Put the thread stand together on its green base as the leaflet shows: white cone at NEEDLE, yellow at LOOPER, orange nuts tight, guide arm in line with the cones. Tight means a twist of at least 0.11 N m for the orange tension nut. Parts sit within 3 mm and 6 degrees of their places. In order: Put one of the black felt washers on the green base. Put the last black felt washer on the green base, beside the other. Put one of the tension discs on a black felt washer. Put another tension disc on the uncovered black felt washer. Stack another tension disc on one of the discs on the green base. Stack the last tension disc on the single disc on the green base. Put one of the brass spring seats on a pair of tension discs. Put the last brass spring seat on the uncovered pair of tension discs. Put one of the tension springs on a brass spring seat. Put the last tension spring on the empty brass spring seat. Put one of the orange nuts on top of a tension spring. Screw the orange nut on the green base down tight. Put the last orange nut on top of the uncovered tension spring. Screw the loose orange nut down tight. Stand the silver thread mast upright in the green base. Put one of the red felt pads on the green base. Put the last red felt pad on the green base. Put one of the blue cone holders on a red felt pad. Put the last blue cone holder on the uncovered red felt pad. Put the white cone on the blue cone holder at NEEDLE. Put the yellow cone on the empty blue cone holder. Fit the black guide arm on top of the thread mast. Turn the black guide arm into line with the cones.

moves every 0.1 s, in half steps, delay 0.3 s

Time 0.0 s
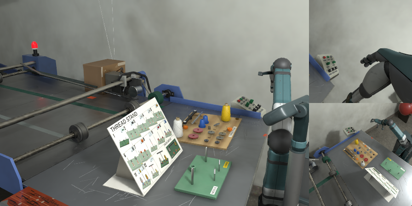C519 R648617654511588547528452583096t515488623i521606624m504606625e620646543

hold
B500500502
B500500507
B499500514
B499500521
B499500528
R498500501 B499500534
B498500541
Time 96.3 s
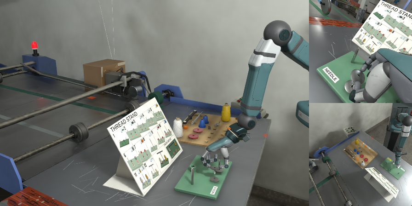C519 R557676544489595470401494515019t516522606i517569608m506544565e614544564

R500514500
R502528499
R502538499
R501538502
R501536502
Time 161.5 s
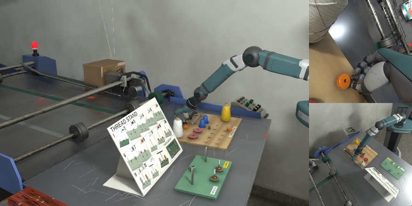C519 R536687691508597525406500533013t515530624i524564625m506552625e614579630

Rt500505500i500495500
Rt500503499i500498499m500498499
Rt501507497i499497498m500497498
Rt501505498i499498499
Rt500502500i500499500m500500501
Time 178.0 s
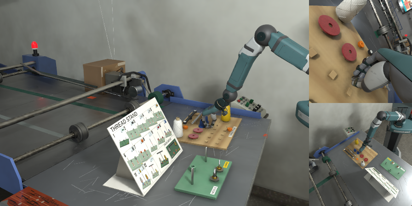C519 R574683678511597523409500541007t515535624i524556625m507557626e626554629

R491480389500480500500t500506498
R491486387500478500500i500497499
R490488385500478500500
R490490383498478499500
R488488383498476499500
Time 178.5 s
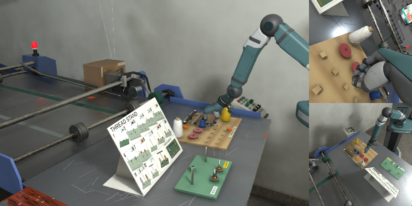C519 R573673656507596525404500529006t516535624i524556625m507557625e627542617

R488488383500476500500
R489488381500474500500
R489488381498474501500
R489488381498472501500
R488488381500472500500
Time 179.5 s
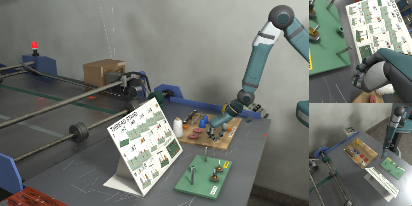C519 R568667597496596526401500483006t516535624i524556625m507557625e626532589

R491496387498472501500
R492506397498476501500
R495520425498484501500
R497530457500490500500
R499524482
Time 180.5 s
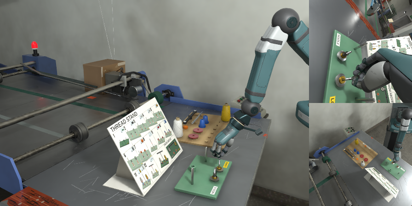C519 R565669561488596523412500453006t516536624i524556625m507557625e623534570

hold
R499500498500500500500
R499502498
R499504498
R502506499
R500508500
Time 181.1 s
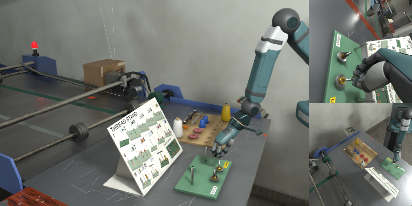C519 R565669560487597523412500453006t516536624i524556625m507557625e623534570

R500508500
R500506500
hold
hold
hold
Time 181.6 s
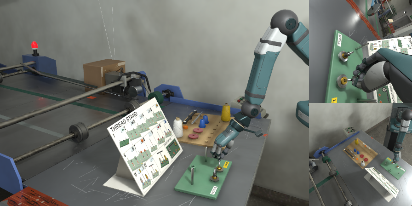C519 R565671560488597523412500453006t516536624i524556625m507557625e622535569

R501516502
R501534502
R500540500
R500534500
R500520500
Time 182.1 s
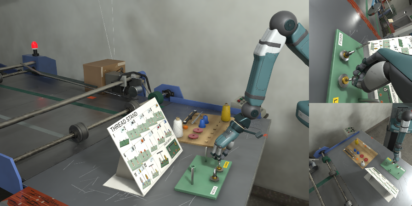C519 R566673561488597523412500453006t516536624i524556625m507557625e621536569

hold
hold
hold
Rt500505499i499498500m500498500
Rt500502500i500499500m500499500
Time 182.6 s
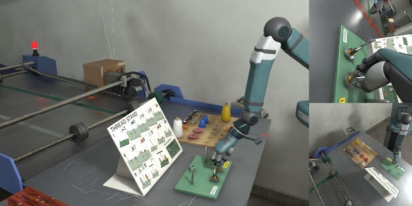C519 R566679561487597523412500453006t515535624i524556625m507557625e615542568

Rt500499500i500501500m500501500
Rt500497500i500503500m500503500
Rt500495500i500506500m500505500
Rt500484500i500516500m500516500
Rt500488500m500514500
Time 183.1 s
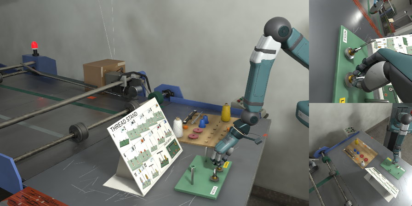C519 R566679561487597523412500453008t515534624i524557625m507558625e616542568

Rm500510500
hold
Ri499501500
R501494502
R503470505500502500500
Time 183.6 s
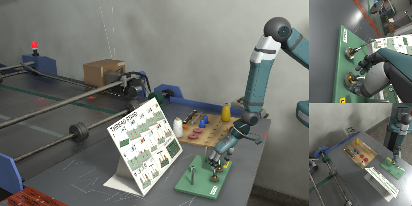C519 R566679561488597523412500453037t515521624i524573625m507573625e615542568

R506446517498506499500
R515438548496516499500
R525448578496526499500
R530468598493532498500
R532486605493536498500
R533500609494538500500
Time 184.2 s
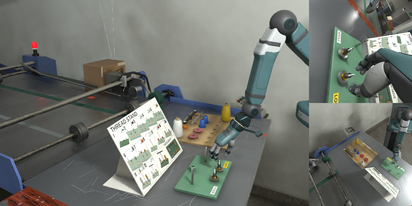C519 R567670565489597522409499458038t515521624i523573625m507573625e622534572

R533506609494538500500
R533510609494538500500
R532512607494538500500
R532516607494538500500
R534516607494538500500
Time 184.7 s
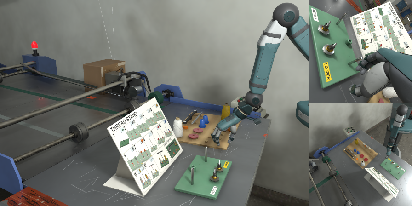C519 R575667590497598518401499488038t515521624i523573625m507573625e628529585

R534516607496538501500
R534514607496538501500
R535514609494538502500
R535514611494538502500
R538516612495538503500
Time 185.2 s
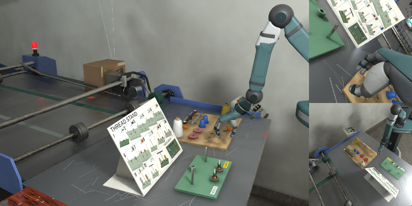C519 R583670615502599512403499523038t515521624i523573625m507573625e629532599

R540516614495538503500
R540516614495538503500
R540516614495536503500
R540516612497534503500
R538514606497532503500
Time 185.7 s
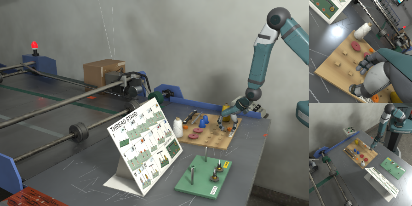C519 R592674642503600506416499554038t515521624i523573625m507573625e633536614

R532512591497528503500
R527510571499520502500
R517506541501512502500
R508502516
hold
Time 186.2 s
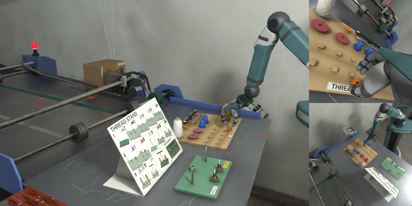C519 R600677668501600500435500576038t515521624i523573625m507573625e638541627

hold
hold
hold
R499520498
R498540494500498500500
R499548496
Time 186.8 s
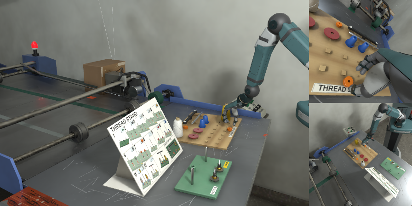C519 R602678673500600500439500580038t515521624i523573625m507573625e640542630

R499538498
R500522500
R500506500
hold
hold
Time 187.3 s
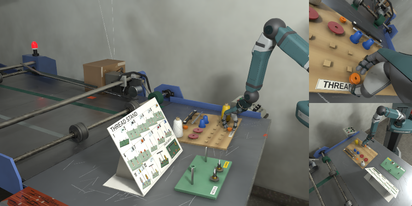C519 R602686673500600500439500579038t515521624i523573625m507573625e636549634

Rt500505500i500495500m500495500
hold
Ri500495500m500495500
Rt500504500i500495500m500495500
Rt500504500i500495500m500495500
Ri500495500m500495500
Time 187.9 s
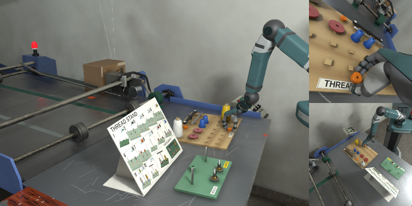C519 R602687673500600500439500579031t515524624i523570625m507570625e636549634

Rt500504500i500495500m500494500
Rt500499500i500500499m500494500
Rm500497500
Rt500505499i500497499m499499499
Rt501511497i500494499m499498498
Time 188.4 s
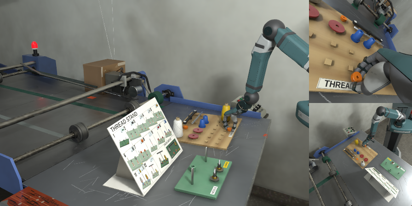C519 R602687673500600500439500579021t515527625i524564626m507563626e636549634

Rt501509498i500495500m500499499
Ri499495499
R500496500t501507499m500498499
R499476496
R495454487500498500500i499494499
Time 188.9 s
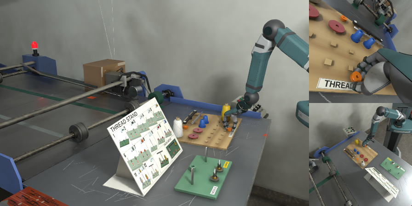C519 R602687673500600500439500579019t515528624i525564626m506561625e636549634

R484448457500490500500t501508498i499494498
R474460426500484500500
R465474406500478500500t501509498
R461484399500476500500t501510497i499493498
R460488395498474501500m500497499
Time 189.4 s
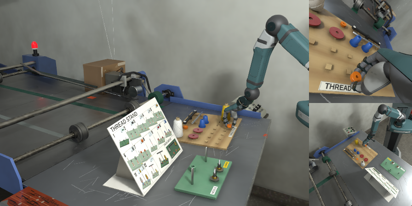C519 R601680669500600500437500577019t515528624i524564626m506561625e638543629

R461490392498474501500t502510497
R459488391498472501500
R459488391498472501500
R459490391498470501500
R459490391500470500500
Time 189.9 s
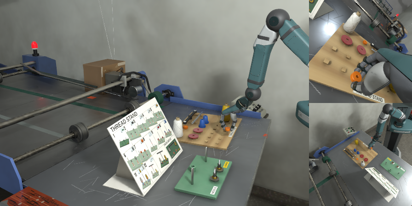C519 R592675644500600501422500562018t514529624i524564625m506561625e633537616

R459490391498470501500
R459488389498470501500
R460490388498470501500
R459488389500468500500
R459488389500470500500
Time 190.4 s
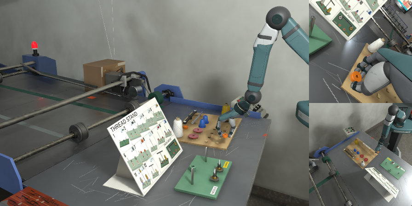C519 R583672617500600501408500540018t515529624i524564625m506560625e628533601

R460488388498470501500
R460490388498472501500
R460490388498472501500t502510498i498492498m500498499
R460488388498472501500
R462488388498474501500
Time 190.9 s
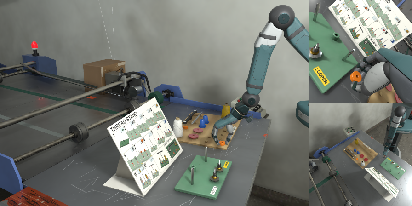C519 R573669590500600501401500513018t515529624i524564625m506560625e626532586

R460488388498474501500
R461490390498476501500
R464498396498478501500
R469506407498482501500
R479520435500488500500
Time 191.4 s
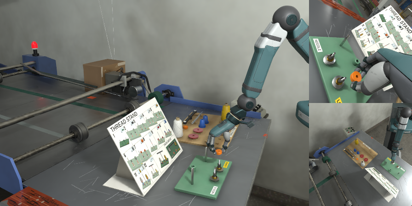C519 R563666563500600500401500489018t515529624i524564626m506560625e625532573

R488530464500494500500
R498524484
hold
hold
R500498500500500500500
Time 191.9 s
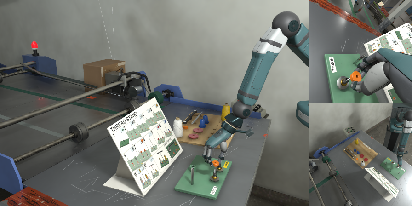C519 R557669544500600500403500475018t515529624i524564626m506560625e621537564

hold
hold
R499502502
R497504503
R497504503
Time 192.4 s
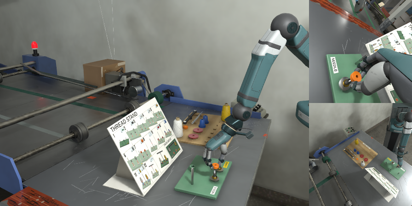C519 R557670543500600500403500475018t515529624i524564626m506560625e620538563

R499506502t501510498i499491497m500499500
R501508502
R500508500
R500506500
hold
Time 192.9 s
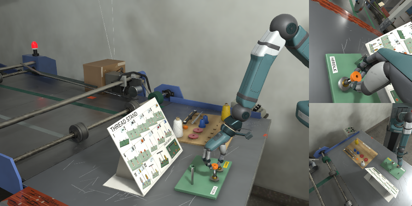C519 R556671544500600500403500475019t515529624i524564626m506561625e619539563

hold
R500512500
R500522500
R500518500
hold
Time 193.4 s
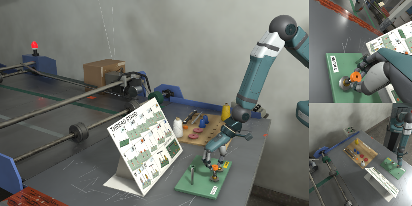C519 R556672544500600500403500475019t514528624i524563625m506561625e619539563

hold
Rt504511497i498493498
R500500500
hold
hold
